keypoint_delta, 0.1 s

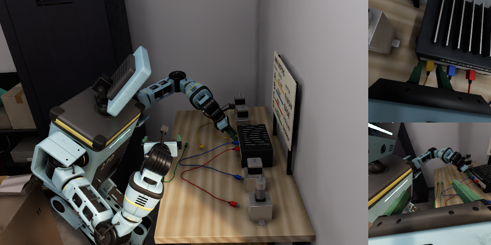R -134 626 1037, -3 19 98, 100 5 2, 110. L 181 878 1440, 55 83 -3, -5 0 -100, 34. Base. Camera 938, -4 48 88, 100 8 0

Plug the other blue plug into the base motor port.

L497497501500500498501500498 B500500500
